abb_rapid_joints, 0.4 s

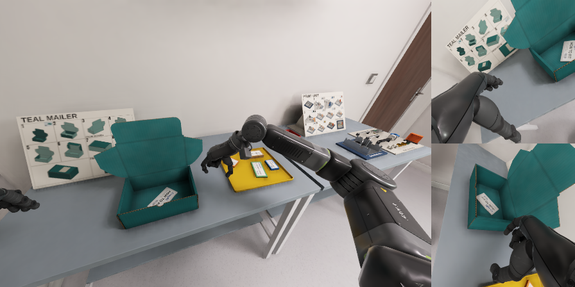R joints 78 55 -61 107 91 -70 -9, 480 -178 121, 0 1 -100, 54 84 1, 44, tips 15 7 120, 15 87 121, 6 43 74, -10 40 66, -21 39 59. L joints 56 60 -15 132 69 -110 47, 388 295 195, 0 0 -100, -100 0 0, 96, tips 15 12 123, 21 -106 124, 4 -106 125, -13 -107 122, -28 -104 102. Torso joints 255. Base. Head -20 29. Camera 114 -31 506, 79 -30 -54, -34 -94 3
T_ROB_R: MoveAbsJ [78.5,54.7,-61.4,106.5,91.0,-70.4,-8.8], vmax, fine, tool0;
T_ROB_R: g_MoveTo 43.6;
T_ROB_R: Set_thumb [15.0,6.7,120.0];
T_ROB_R: Set_index [15.3,87.2,121.2];
T_ROB_R: Set_middle [5.7,43.3,74.0];
T_ROB_R: Set_ring [-10.2,40.1,65.6];
T_ROB_R: Set_little [-21.3,39.4,59.2];
T_ROB_L: MoveAbsJ [56.2,60.1,-14.9,132.3,69.4,-110.5,46.6], vmax, fine, tool0;
T_ROB_L: g_MoveTo 96.0;
T_ROB_L: Set_thumb [15.0,12.0,123.1];
T_ROB_L: Set_index [21.1,-105.7,124.2];
T_ROB_L: Set_middle [4.0,-106.2,125.3];
T_ROB_L: Set_ring [-12.6,-106.9,121.5];
T_ROB_L: Set_little [-28.2,-104.4,102.2];
Set_torso [255.5];
Set_base [0.0,0.0,0.0];
Set_head [-19.9,28.7];

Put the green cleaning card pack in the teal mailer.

T_ROB_R: MoveAbsJ [76.1,59.8,-57.8,87.3,103.8,-77.3,-40.4], vmax, fine, tool0;
T_ROB_R: g_MoveTo 43.8;
T_ROB_R: Set_index [15.5,86.8,120.9];
T_ROB_R: Set_middle [5.7,43.3,74.1];
T_ROB_R: Set_ring [-10.2,40.2,65.8];
T_ROB_R: Set_little [-21.3,38.7,59.8];
T_ROB_L: MoveAbsJ [56.4,60.1,-15.0,132.3,69.4,-110.6,46.6], vmax, fine, tool0;
Set_base [0.0,-0.1,0.0];
